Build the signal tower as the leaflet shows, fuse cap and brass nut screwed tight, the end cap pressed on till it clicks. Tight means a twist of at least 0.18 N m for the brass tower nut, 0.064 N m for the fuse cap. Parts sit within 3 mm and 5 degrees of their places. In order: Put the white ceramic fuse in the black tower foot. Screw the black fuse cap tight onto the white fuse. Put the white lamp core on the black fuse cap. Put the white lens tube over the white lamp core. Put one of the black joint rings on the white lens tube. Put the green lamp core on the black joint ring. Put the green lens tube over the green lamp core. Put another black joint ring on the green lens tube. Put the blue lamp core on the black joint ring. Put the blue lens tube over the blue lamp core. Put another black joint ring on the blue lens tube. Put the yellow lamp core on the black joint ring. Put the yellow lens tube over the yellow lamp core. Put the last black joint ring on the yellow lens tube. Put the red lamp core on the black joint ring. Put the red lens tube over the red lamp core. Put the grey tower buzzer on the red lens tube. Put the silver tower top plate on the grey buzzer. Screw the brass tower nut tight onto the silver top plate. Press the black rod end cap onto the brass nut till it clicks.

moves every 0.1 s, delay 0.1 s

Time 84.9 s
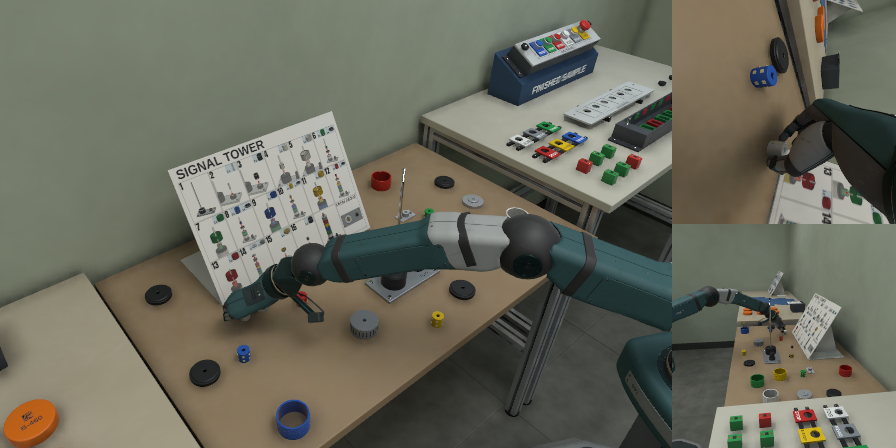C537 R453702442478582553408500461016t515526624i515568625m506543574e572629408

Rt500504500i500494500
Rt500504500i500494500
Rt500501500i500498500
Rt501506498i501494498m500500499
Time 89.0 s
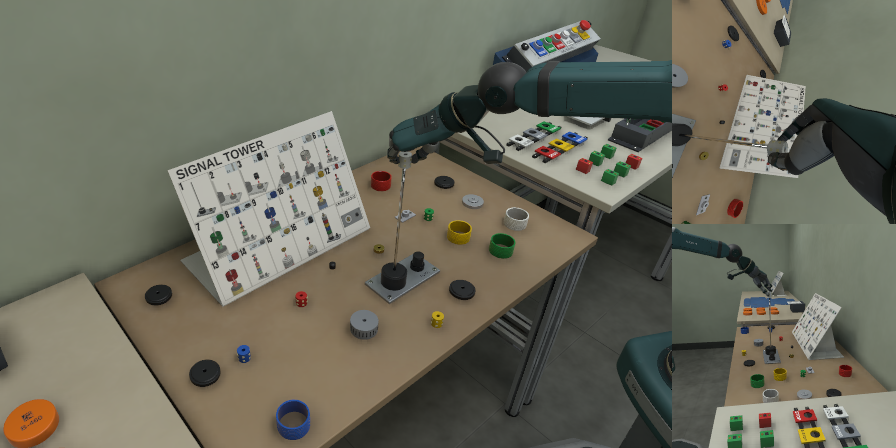C537 R532626467495582557400500491009t515530624i515563626m507545564e638571396

R500505499
R501505499
R500505500
R500505500
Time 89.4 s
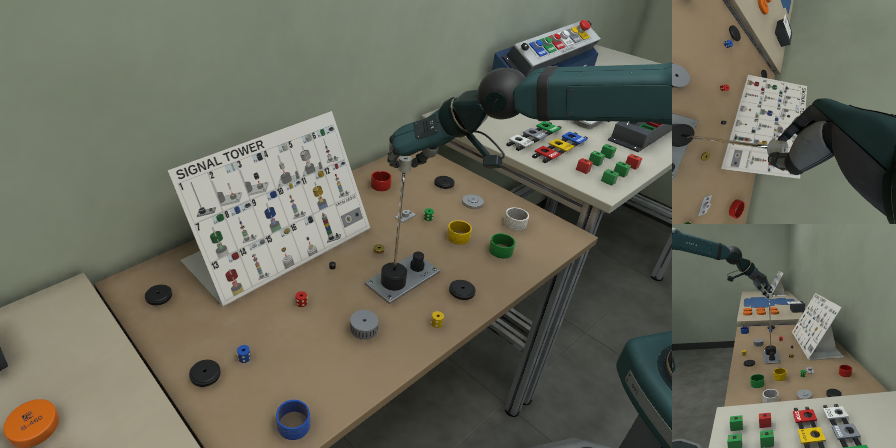C537 R532628467495582557400500491009t515530624i515563626m507545564e638571396

R500505500
R499504500
R499503500
hold
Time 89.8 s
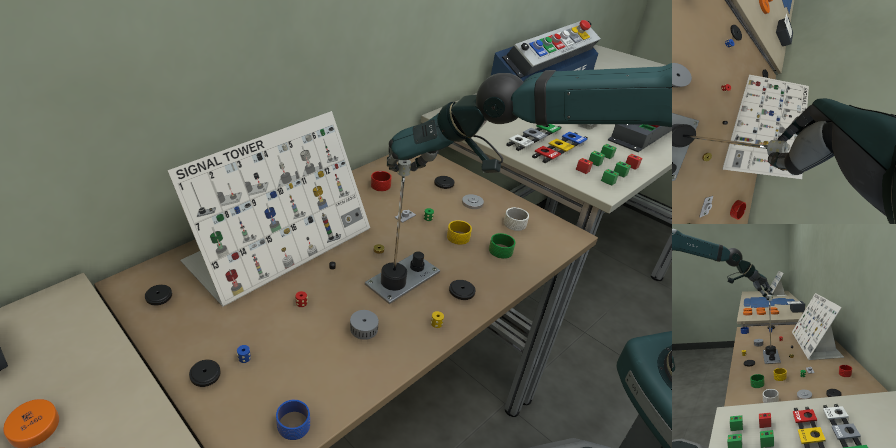C537 R532630467495582557400500491009t515530624i515563626m507545564e637571396

hold
hold
R500508500
R500518501
R501528501
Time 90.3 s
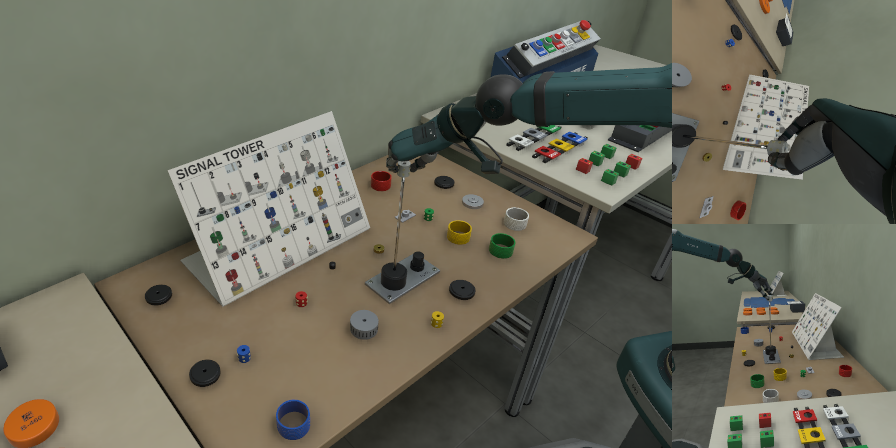C537 R532633467495582557400500491009t515530624i515563626m507545564e637572397

R501535500
R501543499
R501548499
R501550499
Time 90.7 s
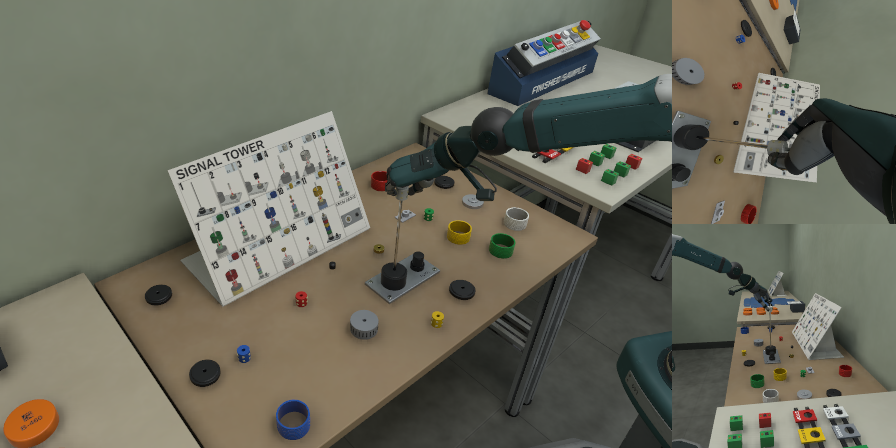C537 R532646467495582557400500491009t515530624i515563626m507545564e634572398

R500550500
R500550500
R499549499
R500545499500500500500
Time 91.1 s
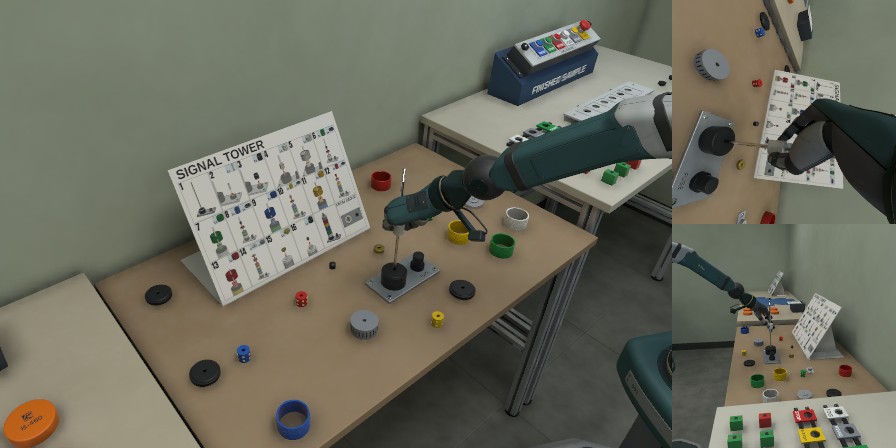C537 R532671467495582557400500491009t515530624i515563626m507545564e624576405

R500540499
R501533499
R500527499
R500519499
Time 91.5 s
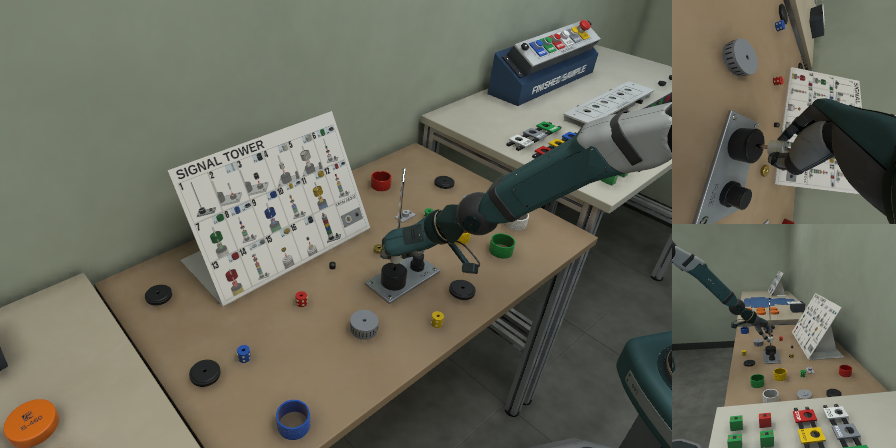C537 R532686467495582557400500491009t515530624i515563626m507545564e618579409

R500512500
R501505500
hold
hold
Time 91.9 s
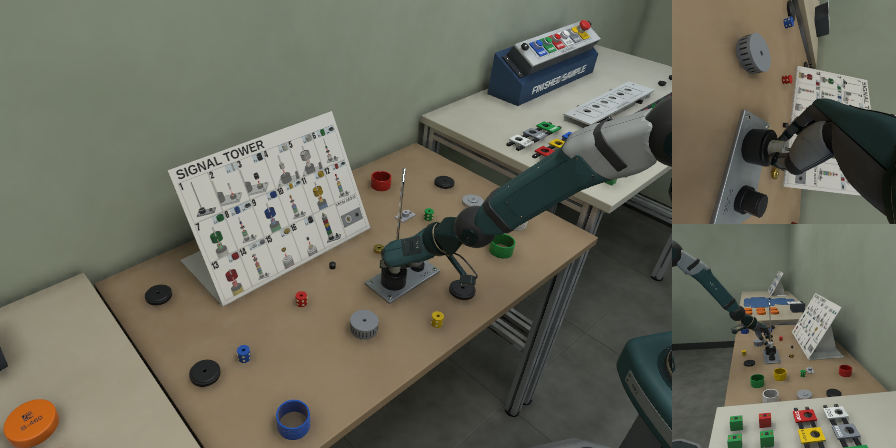C537 R532691467495582557400500491009t515530624i515563626m507545564e615581411

R500501499t501510497i502488496m500500499
R500500498t500503499i500496499
Rt500499500i500501500m500500501
R501499496500499500500t501497500i500503500m500500501
R502495492t501495500i500505500
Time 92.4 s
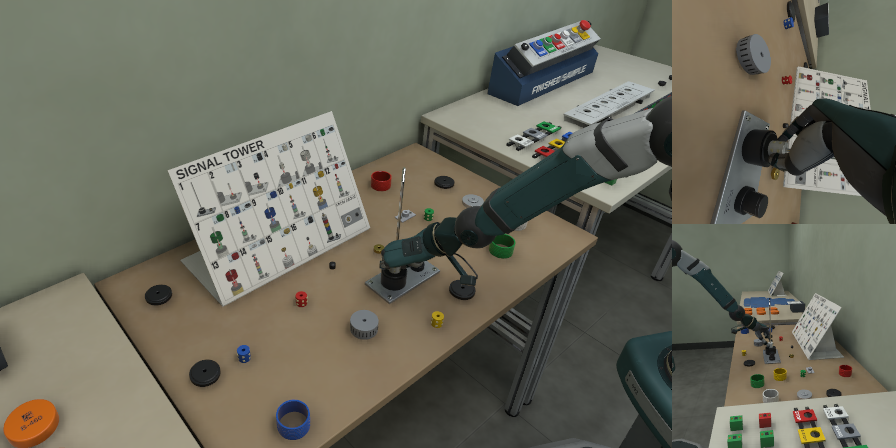C537 R532691467495582557400500491011t514529624i515564626m507545563e615581411

R504491489500498500500t501484500i500517499m500501503
R513488487t500477500i500523499m500501504
R524485489500501500500t500481500i500519500m499500506
R536485498500504500500m499500505
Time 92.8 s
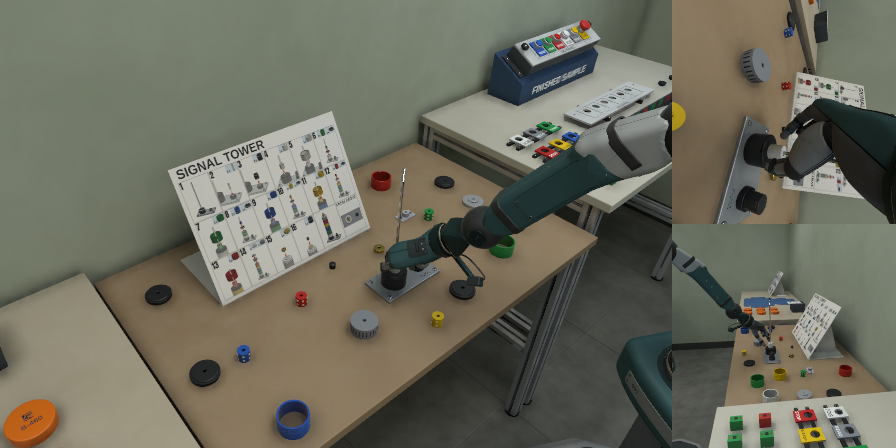C537 R536687461494582557401500489038t515511624i515583625m507545567e622577406

R544488508500507500500m500499505
R546492519500509499500t500499500m500499504
R545495528500511499500
R543498534500513499500i500499500
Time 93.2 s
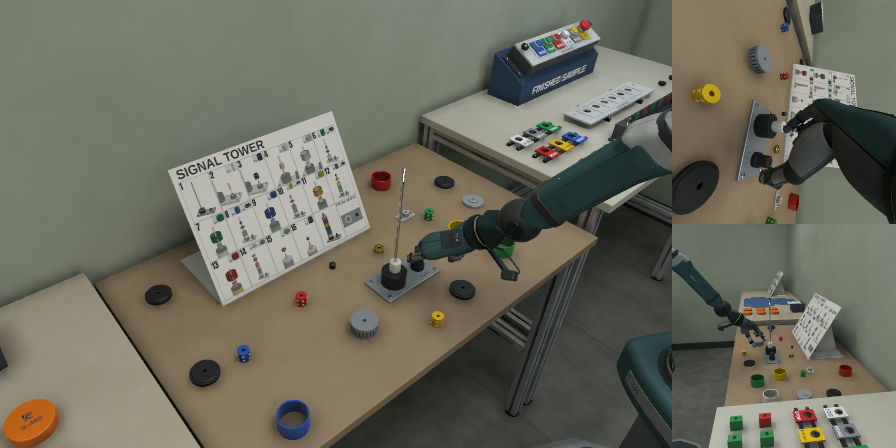C537 R555682466500582558400500500048t515504624i515589626m506544573e633573402

R542501537500513500500
R541503540500513500500
R541503542500513499500
R541503542500513499500
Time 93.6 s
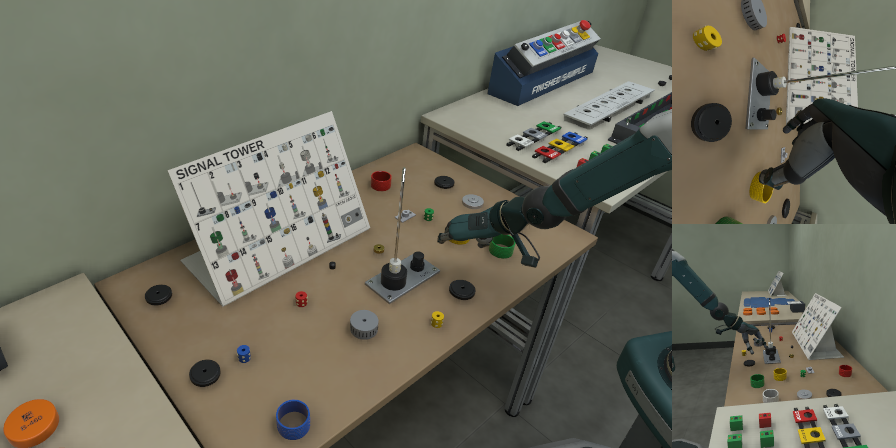C537 R572683480510582556402500519047t515505624i515589626m506544574e636573405

R540503542500513500500
R540503541501513500500
R541503540501513500500
R541502539500512499500
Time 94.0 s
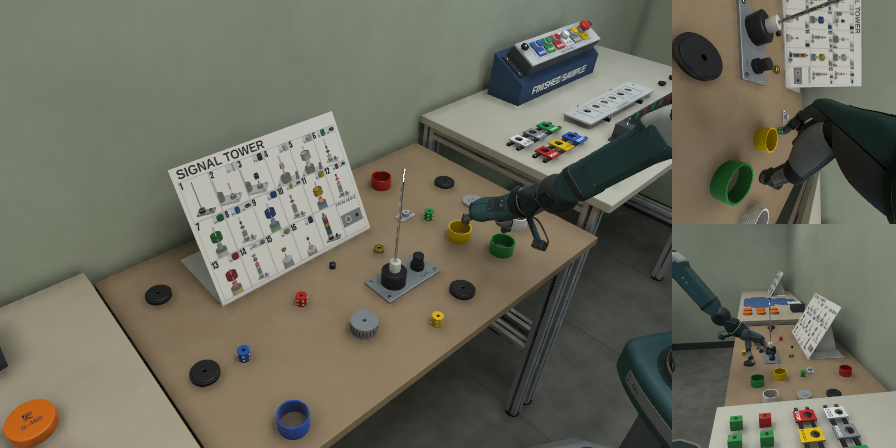C537 R586684495520582553406500535047t515505624i515589626m506544574e637574409

R539502538500511499500
R535501535501510500500
R530501531500508500500
R524501524500506499500
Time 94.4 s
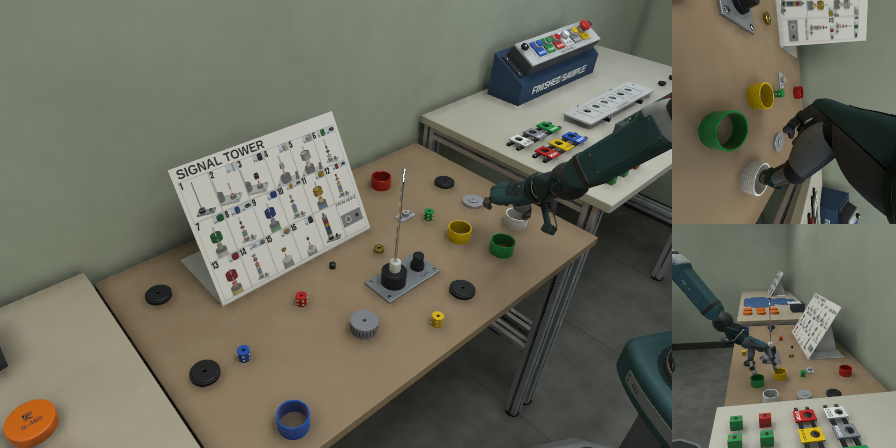C537 R602685510528582550413500549047t515505624i515589626m506544574e638576416

R517502517500504500500
R510501510501503500500
hold
hold
